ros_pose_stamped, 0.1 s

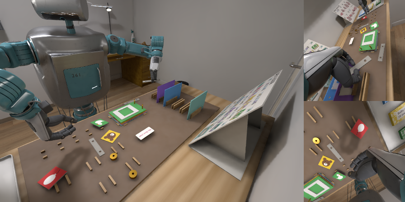R 542 -203 903, -24 84 -49, -4 -51 -86, 12, tips 15 33 124, 22 61 125, 4 60 125. L 481 258 919, -3 0 -100, -70 71 2, 6, tips 18 -31 107, 18 -61 108, 6 -45 63. Base. Camera 987 -276 1230, -59 62 -52, 71 70 4
right_pose: {position: {x: 0.5419, y: -0.2028, z: 0.9031}, orientation: {x: -0.862, y: -0.044, z: 0.114, w: 0.492}}
right_gripper: {position: 0.0124}
right_thumb: {thumb_x: 0.0148, thumb_y: 0.0332, thumb_z: 0.1245}
right_index: {index_x: 0.0216, index_y: 0.0608, index_z: 0.1249}
right_middle: {middle_x: 0.0040, middle_y: 0.0603, middle_z: 0.1251}
left_pose: {position: {x: 0.4813, y: 0.2580, z: 0.9187}, orientation: {x: 0.379, y: -0.925, z: -0.008, w: 0.013}}
left_gripper: {position: 0.0064}
left_thumb: {thumb_x: 0.0181, thumb_y: -0.0312, thumb_z: 0.1070}
left_index: {index_x: 0.0180, index_y: -0.0606, index_z: 0.1080}
left_middle: {middle_x: 0.0063, middle_y: -0.0445, middle_z: 0.0630}
base: {forward: 0.0000, left: 0.0000, turn_left: 0.000}

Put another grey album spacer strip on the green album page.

right_pose: {position: {x: 0.5419, y: -0.2029, z: 0.9031}, orientation: {x: -0.862, y: -0.044, z: 0.114, w: 0.492}}
right_gripper: {position: 0.0118}
right_thumb: {thumb_x: 0.0147, thumb_y: 0.0333, thumb_z: 0.1244}
right_middle: {middle_x: 0.0040, middle_y: 0.0594, middle_z: 0.1251}
left_pose: {position: {x: 0.4905, y: 0.2253, z: 0.9256}, orientation: {x: 0.302, y: -0.953, z: -0.010, w: 0.017}}
left_gripper: {position: 0.0000}
left_thumb: {thumb_x: 0.0181, thumb_y: -0.0362, thumb_z: 0.1044}
left_index: {index_x: 0.0191, index_y: -0.0539, index_z: 0.1049}
left_middle: {middle_x: 0.0063, middle_y: -0.0446, middle_z: 0.0630}
base: {forward: 0.0000, left: 0.0001, turn_left: 0.000}
